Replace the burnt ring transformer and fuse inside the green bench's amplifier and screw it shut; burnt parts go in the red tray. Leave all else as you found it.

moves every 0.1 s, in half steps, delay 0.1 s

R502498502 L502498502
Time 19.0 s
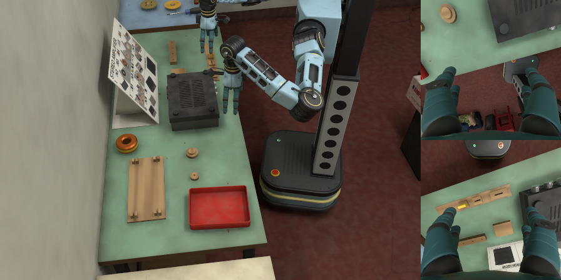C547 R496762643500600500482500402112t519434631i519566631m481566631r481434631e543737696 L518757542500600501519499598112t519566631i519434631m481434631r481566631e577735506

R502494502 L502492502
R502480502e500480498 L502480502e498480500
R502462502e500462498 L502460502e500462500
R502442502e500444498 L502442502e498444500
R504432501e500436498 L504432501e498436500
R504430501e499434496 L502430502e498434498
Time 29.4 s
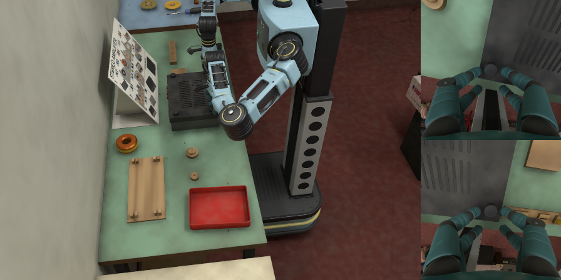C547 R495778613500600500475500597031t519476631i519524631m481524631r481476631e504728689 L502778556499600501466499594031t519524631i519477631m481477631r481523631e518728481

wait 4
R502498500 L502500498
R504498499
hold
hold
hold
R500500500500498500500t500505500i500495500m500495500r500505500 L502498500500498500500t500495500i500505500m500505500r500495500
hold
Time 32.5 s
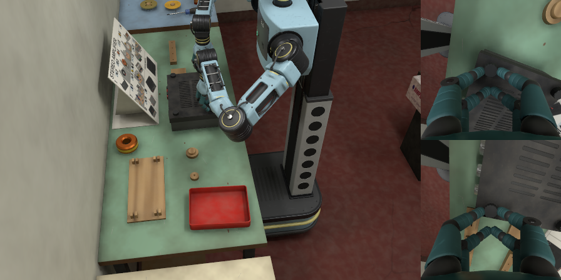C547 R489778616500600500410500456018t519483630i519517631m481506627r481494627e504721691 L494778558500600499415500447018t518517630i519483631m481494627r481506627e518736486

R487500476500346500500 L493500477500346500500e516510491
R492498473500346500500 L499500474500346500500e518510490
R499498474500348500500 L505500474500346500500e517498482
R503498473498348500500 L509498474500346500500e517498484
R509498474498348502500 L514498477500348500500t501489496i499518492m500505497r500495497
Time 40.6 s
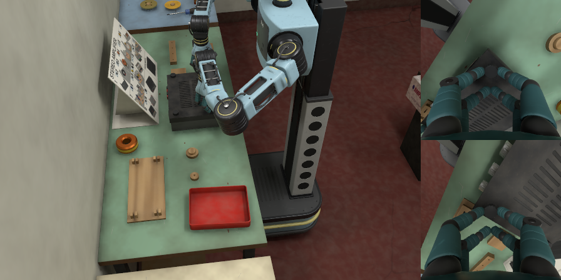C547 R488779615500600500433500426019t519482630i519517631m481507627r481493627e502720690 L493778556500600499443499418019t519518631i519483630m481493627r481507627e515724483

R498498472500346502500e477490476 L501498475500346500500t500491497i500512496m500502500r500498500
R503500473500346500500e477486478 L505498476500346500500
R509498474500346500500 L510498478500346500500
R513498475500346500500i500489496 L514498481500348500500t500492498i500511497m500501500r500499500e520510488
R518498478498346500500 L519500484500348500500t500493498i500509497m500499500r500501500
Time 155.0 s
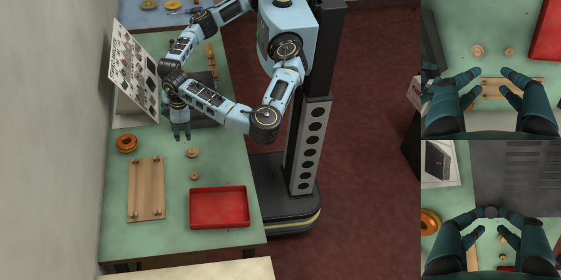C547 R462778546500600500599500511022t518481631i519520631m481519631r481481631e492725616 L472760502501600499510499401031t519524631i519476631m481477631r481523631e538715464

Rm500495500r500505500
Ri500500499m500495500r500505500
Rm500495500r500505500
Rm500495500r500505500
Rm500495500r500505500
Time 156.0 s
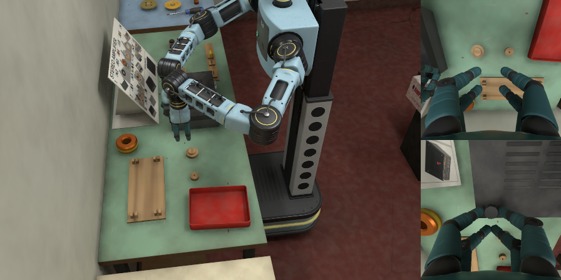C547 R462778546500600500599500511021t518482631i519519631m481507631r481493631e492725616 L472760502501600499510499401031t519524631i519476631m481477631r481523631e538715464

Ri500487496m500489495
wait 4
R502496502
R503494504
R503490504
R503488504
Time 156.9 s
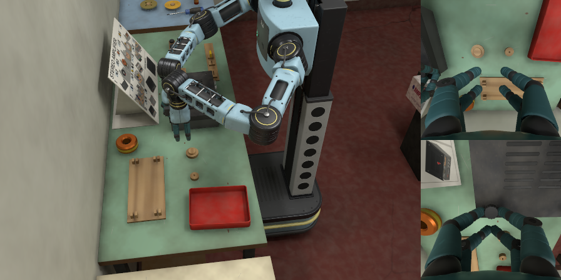C547 R462778546500600500599500511019t518483631i519518631m481506630r481494630e492724616 L472760502501600499510499401031t519524631i519476631m481477631r481523631e538715464

R502484502
R502480502
R502476502
R503464504
R500456512e489476508
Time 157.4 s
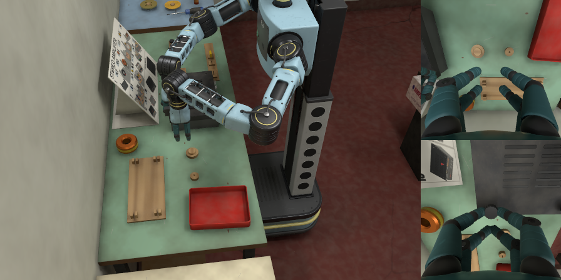C547 R462775546500600500599500511015t518485630i519516630m481505630r481495630e492723616 L472760502501600499510499401031t519524631i519476631m481477631r481523631e538715464

R495454548
R490460592500502500500
R485474638500504500500
R483486667
R482494681502506498500
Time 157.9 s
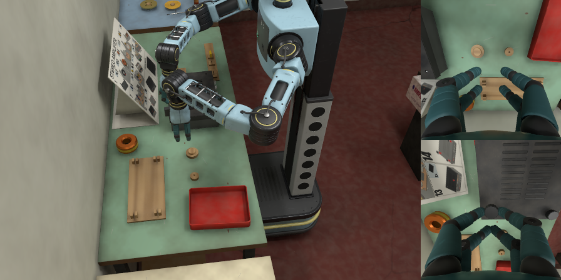C547 R461767556499600499599501510018t518484631i519518631m481506630r481494630e487722628 L472760502501600500510499401031t519524631i519476631m481477631r481523631e538715464

R485496685
R485496685504506497500
R486496684502506498500
R485496685502506498500
R485498687502506498500
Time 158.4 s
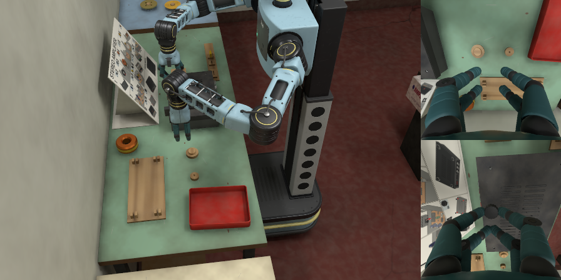C547 R457766588500600499600501507018t518484631i519518631m481506630r481494630e488725660 L472760502501600500510499401031t519524631i519476631m481477631r481523631e538715464

R483500687e562480632
R483500687502506500500
R485500687
R486502684502506500500
R488506682502506500500
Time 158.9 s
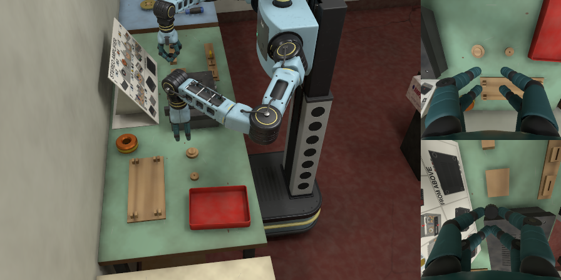C547 R453766624500600499600500503018t518484631i519518631m481506630r481494630e500722687 L472760502501600499510499401031t519524631i519476631m481477631r481523631e538715464

R487514678
R489538666502506500500
R490568649t500508497i500486495m500489494r500511495
R494594609
R496606570
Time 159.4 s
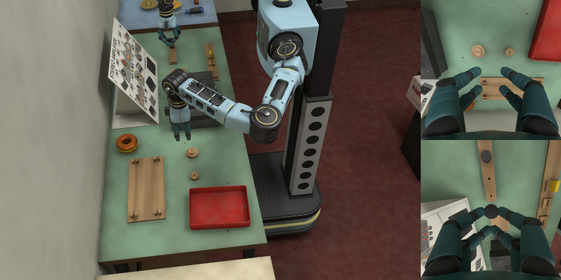C547 R450772661501600499600499499018t518484631i519518631m481506630r481494630e515719701 L472760502501600499510499401031t519524631i519476631m481477631r481523631e538715464

R499594535
R501574514
R503546504
hold
hold
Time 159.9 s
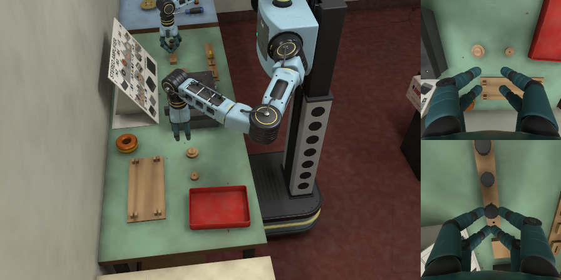C547 R449788671501600500600499499018t518484630i519518631m481506630r481494630e517722702 L472760502501600499510499401031t519524631i519476631m481477631r481523631e538715464

hold
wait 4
R502498498
hold
hold
R502502498
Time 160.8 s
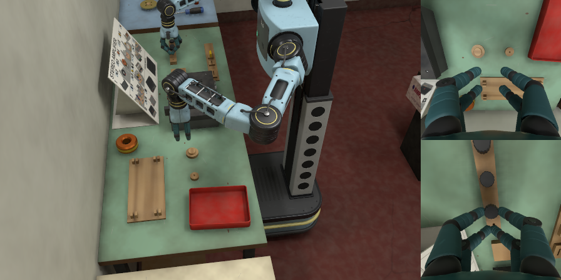C547 R449790670500600500600500499018t518484630i519518631m481506630r481494630e517722702 L472760502501600499510499401031t519524631i519476631m481477631r481523631e538715464

R502506500
R502510500
R502514500
R502514500
R502514500
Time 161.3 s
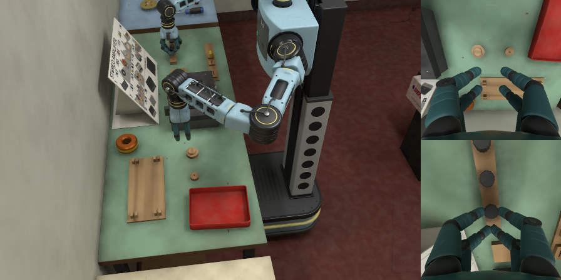C547 R449791670500600500600500499018t518484630i519518631m481506630r481494630e517723702 L472760502501600499510499401031t519524631i519476631m481477631r481523631e538715464

R502498500
hold
hold
hold
hold
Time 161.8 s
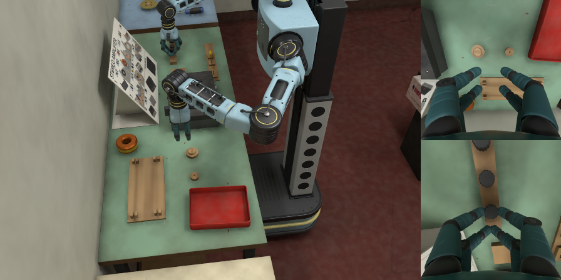C547 R449792670500600500600500499018t518484630i519518631m481506630r481494630e517723702 L472760502501600499510499401031t519524631i519476631m481477631r481523631e538715464

hold
hold
hold
R502496502
hold
hold
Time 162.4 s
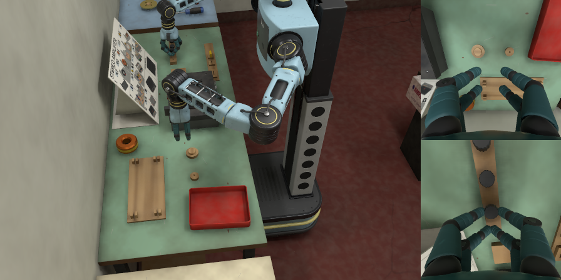C547 R449792670500600500600500499018t518483630i519518631m481506630r481494630e517723702 L472760502501600499510499401031t519524631i519476631m481477631r481523631e538715464

R502502502
R502506502
R502510502
R502512500
R502512500
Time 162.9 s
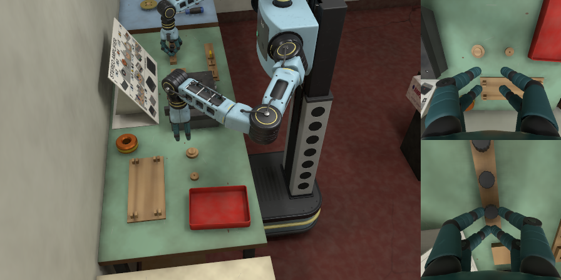C547 R449792671500600500600500499018t518483630i519518631m481506630r481494630e517723702 L472760502501600499510499401031t519524631i519476631m481477631r481523631e538715464

R504512499
hold
R504506499
R502502500
hold
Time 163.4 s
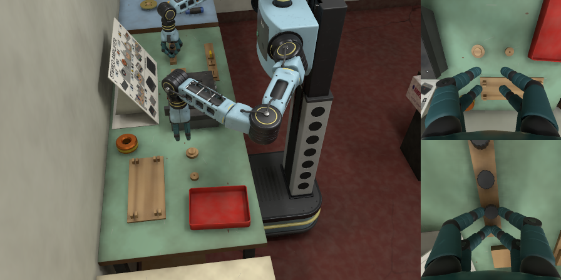C547 R449795671500600500600500499018t518483630i519518631m481506630r481494630e517724701 L472760502501600499510499401031t519524631i519476631m481477631r481523631e538715464

hold
Rt500508498m500489495
Rt500504499i500493498m500495498r500505498
Rt500499500i500501500m500501500r500499500
Rt500498500i500503500m500502500r500498500
Rt500496500i500504500m500504500r500496500
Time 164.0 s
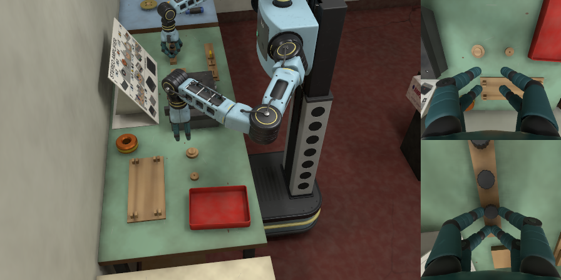C547 R449795671500600500600500499019t518483631i519518631m481506630r481494630e517724701 L472760502501600499510499401031t519524631i519476631m481477631r481523631e538715464

Rt500492500i500508500m500515500r500486500
Ri500506500r500485501
Rt500498500i500501500m500512500
hold
Rm500503500r500497500
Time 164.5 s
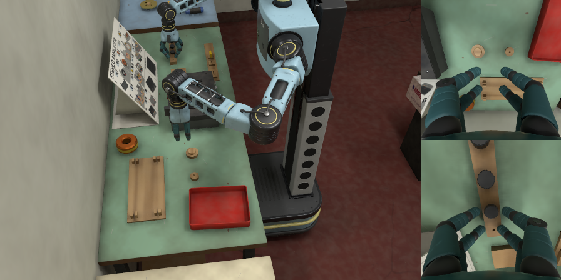C547 R449795671500600500600500499035t518475631i519526631m481520631r481480631e517724701 L472760502501600499510499401031t519524631i519476631m481477631r481523631e538715464

hold
R503464495
R506410489r500499500
R515372462
R531362430
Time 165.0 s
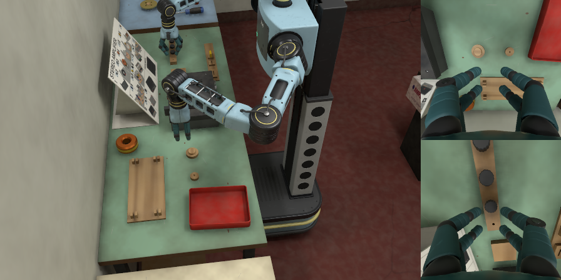C547 R449790670500600500600500499031t518477631i519524631m481523631r481477631e518723702 L472760502501600499510499401031t519524631i519476631m481477631r481523631e538715464

R546390395500498500500
R558426366500496498500
R563460346500494498500
R563480336500494498500
R565490330500494498500e430530435
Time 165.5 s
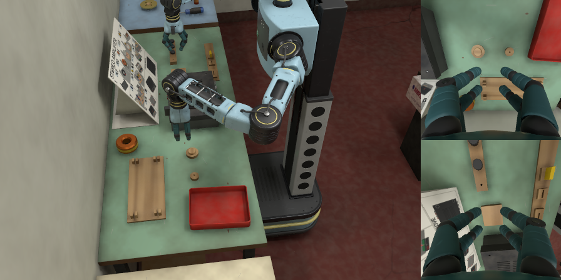C547 R457770650500600500600500500031t518477631i519524631m481523631r481476631e514720701 L472760502501600499510499401031t519524631i519476631m481477631r481523631e538715464

R569492327500494498500
R569494329
R568494331498494500500
R568494331498494500500e423512383
R568496331498494500500e429506372
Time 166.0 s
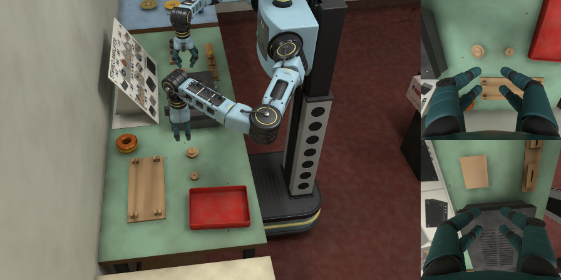C547 R471769613500600501600500504031t518477631i519524631m481523631r481476631e500727685 L472760502501600499510499401031t519524631i519476631m481477631r481523631e538715464

R570496331e431484363
R572498332498494500500e444482354
R572500334e459486347
R575500336498494500500
R573502338
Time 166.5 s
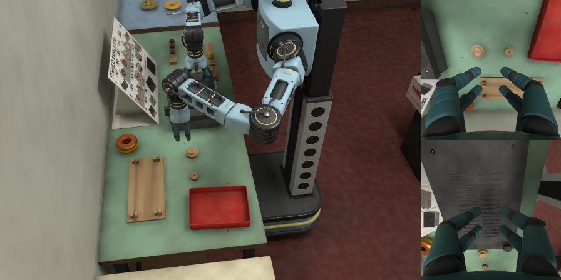C547 R484769580500600501600500508031t518477631i519524631m481523631r481476631e487726657 L472760502501600499510499401031t519524631i519476631m481477631r481523631e538715464

R568500343498494500500
R558502364
R546506395
R533506432496498501500
R517504464
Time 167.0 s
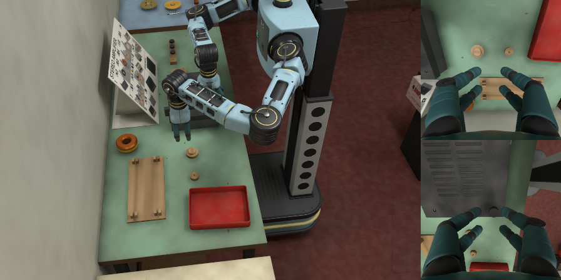C547 R496769552500600502599500511031t518477631i519524631m481523631r481476631e488725628 L472760502501600499510499401031t519524631i519476631m481477631r481523631e538715464

R507502486
hold
hold
hold
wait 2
R501500504
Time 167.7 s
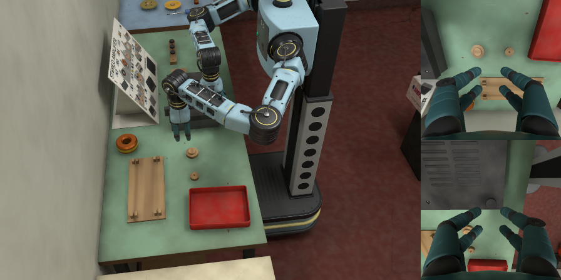C547 R497770549500600500599500511031t518477631i519524631m481523631r481476631e489725624 L472760502501600499510499401031t519524631i519476631m481477631r481523631e538715464

R501500506
hold
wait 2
R502500502
R500512502
R502524502
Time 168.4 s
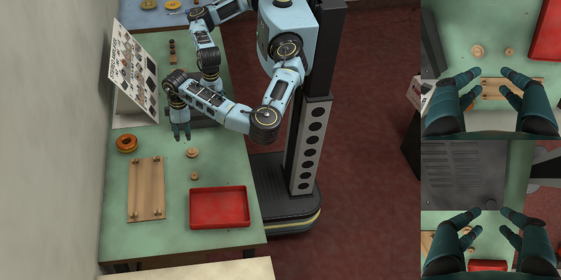C547 R497770549500600500599500511031t518477631i519524631m481523631r481476631e489725624 L472760502501600499510499401031t519524631i519476631m481477631r481523631e538715464

R502534502
R505538503
R502532502
R502526502
R502516502
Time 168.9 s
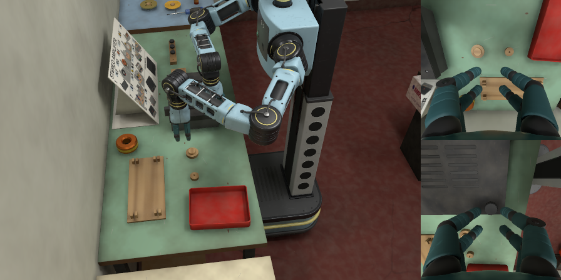C547 R497776549500600500599500511031t518477631i519524631m481523631r481476631e490728624 L472760502501600499510499401031t519524631i519476631m481477631r481523631e538715464

hold
hold
hold
hold
Rt500504500i500495500m500496500r500504500
hold
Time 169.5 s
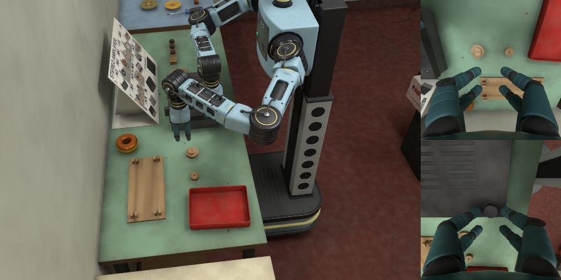C547 R498778549500600500599500511031t518477631i519524631m481523631r481476631e490729624 L472760502501600499510499401031t519524631i519476631m481477631r481523631e538715464

R503500504t500504500i500495500m500496500r500504500
Rt500504500i500495500m500496500r500504500
Rt500504500i500495500m500496500r500504500
Rt500499500i500500499m500496500r500504500
Ri500501500m500496500r500504500
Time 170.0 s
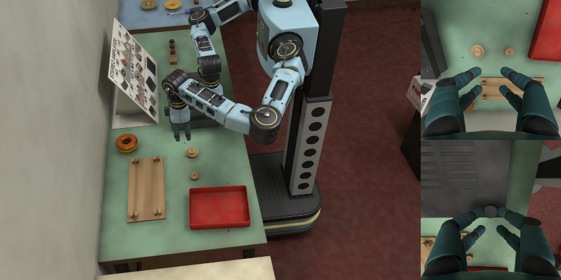C547 R498778549500600500599500511021t518481631i519518632m481517631r481482631e490729625 L472760502501600499510499401031t519524631i519476631m481477631r481523631e538715464

Rm500496500r500504500
Rm500496500r500504500
Rm500496500r500504500
Ri500499500m500496500r500504500
Rm500496500r500504500
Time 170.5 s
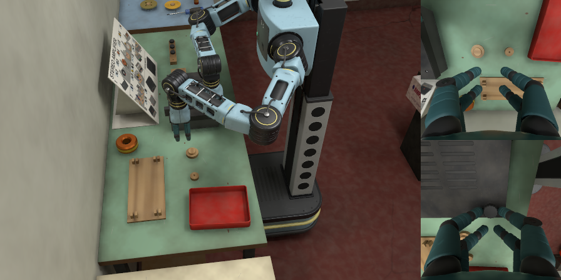C547 R498778549500600500599500511023t518480631i519519631m481512631r481488631e490729625 L472760502501600499510499401031t519524631i519476631m481477631r481523631e538715464

Rm500498500r500504500
Rt500503500i500495499m500497499r500503499
Rt500507498i500489496m500493496r500507496
Rt500509497i500485495m500488495r500511495
hold
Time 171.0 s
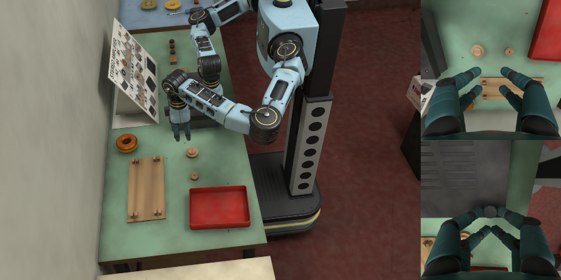C547 R498778549500600500599500511019t518481631i519517631m481507629r481493629e490729625 L472760502501600499510499401031t519524631i519476631m481477631r481523631e538715464

Rt500508497
hold
hold
R500496502
R500494502
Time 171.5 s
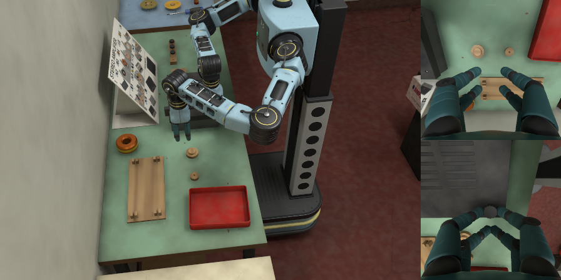C547 R498778549500600500599500511019t518482630i519517631m481506630r481494630e490729625 L472760502501600499510499401031t519524631i519476631m481477631r481523631e538715464

R500492502
R502490502
R502488502t500506499i500490496r500508496
R502484502
R502480502m500492496
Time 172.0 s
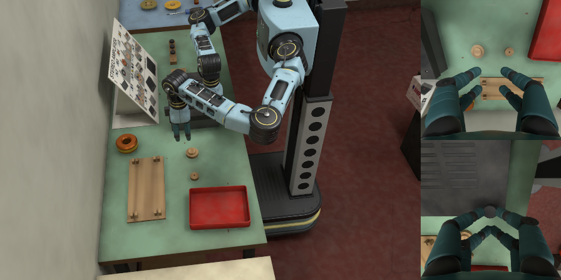C547 R498777549500600500599500511013t518484630i519513630m481504629r481495629e490728624 L472760502501600499510499401031t519524631i519476631m481477631r481523631e538715464

R502470502t500507498
R501460504
R493454526
R476456564
R460466606e474482601
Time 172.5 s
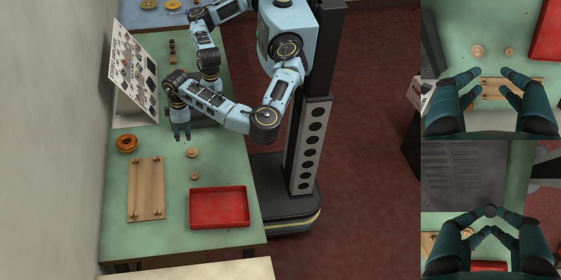C547 R497770551500600500599500511016t518483631i519515631m481506630r481494630e489726625 L472760502501600499510499401031t519524631i519476631m481477631r481523631e538715464

R445478640e473470638
R438486657e484472654
R433492665e500476661
R433496665
R433500665
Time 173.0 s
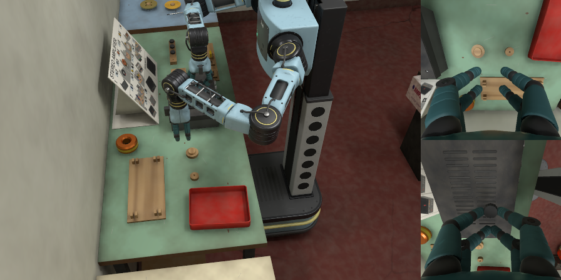C547 R485766578499600499599501511018t518483631i519517631m481506630r481494630e485722650 L472760502501600499510499401031t519524631i519476631m481477631r481523631e538715464

R434502667
R432504669
R430502669
R430500669502500500500
R430498667
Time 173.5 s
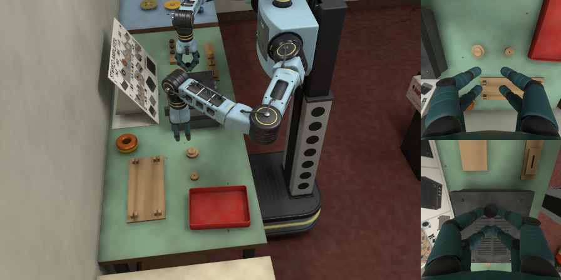C547 R471767610500600499599500511018t518483631i519517631m481506630r481494630e494719680 L472760502501600499510499401031t519524631i519476631m481477631r481523631e538715464

R430496669
R432502669
R434510667
R442536655
R450574635
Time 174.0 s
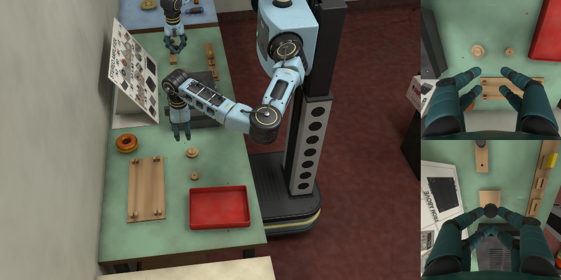C547 R457767642500600499599500511018t518483631i519517631m481506630r481494630e508716697 L472760502501600499510499401031t519524631i519476631m481477631r481523631e538715464

R463600601
R478606564
R489594535
R495574517
R500550508
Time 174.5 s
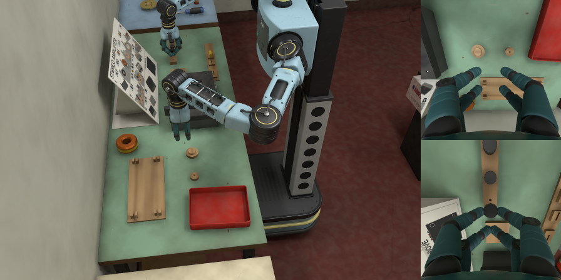C547 R451785658501600499599499511018t518483631i519517631m481506630r481494630e514719701 L472760502501600499510499401031t519524631i519476631m481477631r481523631e538715464

R501528504
hold
hold
hold
hold
hold
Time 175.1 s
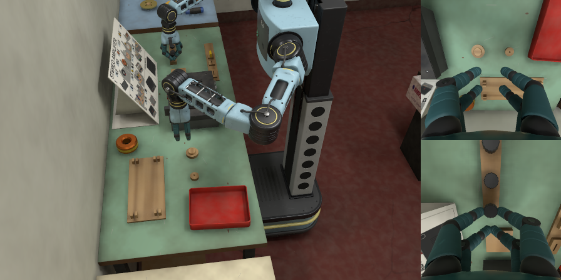C547 R451790659500600500599500511018t518483631i519517631m481506630r481494630e514721700 L472760502501600499510499401031t519524631i519476631m481477631r481523631e538715464

hold
R502498498
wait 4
R502502500
R504504499
R504508501
R504512501
